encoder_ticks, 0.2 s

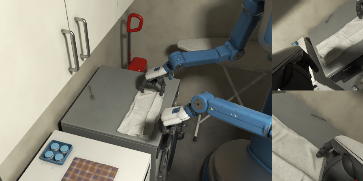R joints -10 16 5 111 -10 -76 47, 566 -456 871, 0 0 -100, 71 -70 0, 59, tips 20 15 177, 30 130 179, 9 62 101, -14 58 91, -31 56 82. L joints 61 28 -89 96 42 -48 34, 698 -51 966, 0 0 -100, -71 71 0, 41, tips 21 -24 177, 22 -110 178, 8 -62 106, -14 -57 94, -30 -56 85. Torso joints 614. Camera 1300 740 2044, -35 -68 -64, -89 46 0
1938,2228,2100,3312,1933,1185,2582,59,20,15,177,30,130,179,9,62,101,-14,58,91,-31,56,82,2738,2362,1037,3135,2528,1504,2439,41,21,-24,177,22,-110,178,8,-62,106,-14,-57,94,-30,-56,85,614

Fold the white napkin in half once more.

1935,2227,2098,3310,1926,1193,2585,59,21,18,177,29,135,179,9,62,102,-14,58,91,-30,56,82,2738,2362,1038,3135,2529,1504,2439,40,21,-24,176,21,-110,178,8,-62,106,-15,-57,94,-30,-55,84,614
